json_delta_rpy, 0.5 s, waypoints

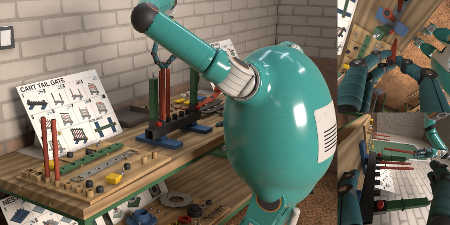R 287 -174 962, 23 95 21, -24 -15 96, 126, tips 0 -75 146, 12 74 147, -12 74 147. L 380 124 1189, 5 3 -100, -85 -52 -6, 0, tips 0 10 144, 12 -12 146, -12 -2 145. Base. Camera -721 1568 1523, 58 -77 -28, -80 -60 -1

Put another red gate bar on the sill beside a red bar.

{"right": {"position": {"x": 0.0, "y": -0.1, "z": -0.3}, "rotation": {"roll": 0.0, "pitch": 0.1, "yaw": 0.0}, "thumb": {"thumb_x": 0.0, "thumb_y": 0.1, "thumb_z": 0.0}, "index": {"index_x": 0.0, "index_y": -0.1, "index_z": 0.0}, "middle": {"middle_x": 0.0, "middle_y": -0.1, "middle_z": 0.0}}, "left": {"position": {"x": 16.6, "y": -152.7, "z": 0.7}, "rotation": {"roll": -0.3, "pitch": 0.0, "yaw": -0.4}, "thumb": {"thumb_x": 0.0, "thumb_y": -16.2, "thumb_z": -8.6}, "index": {"index_x": 0.0, "index_y": 21.5, "index_z": -10.5}, "middle": {"middle_x": 0.0, "middle_y": 3.0, "middle_z": -1.0}}, "base": {"forward": -0.1, "left": 0.0, "turn_left": 0.0}}
